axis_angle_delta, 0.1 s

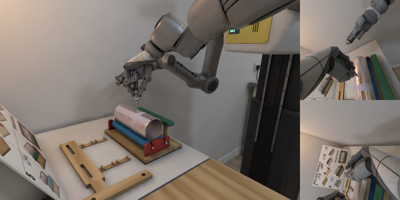R 545 -163 210, 47 88 -5, 73 -42 -53, 4, tips 17 40 134, 26 60 135, 7 60 136, -11 46 60. L 508 -29 185, 10 4 -99, -69 73 -4, 2, tips 17 -41 133, 26 -58 135, 6 -59 136, -11 -47 60. Base. Camera 633 617 351, -25 -93 -28, -97 26 1

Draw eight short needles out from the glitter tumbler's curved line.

right position: 0.0 0.0 0.0; gripper: 0.0; thumb: -0.4 0.9 -0.2; index: -0.1 -0.2 0.0; middle: 0.0 -0.7 -0.3; ring: 0.0 0.0 0.0
left position: 0.7 0.6 0.1; rotation: -0.47 0.89 0.00 5.2; gripper: 0.0; thumb: 0.1 -0.8 -0.3; index: -0.2 0.5 -0.2; middle: 0.0 0.6 -0.3; ring: 0.0 0.0 0.0
base: 0.0 0.0 0.0
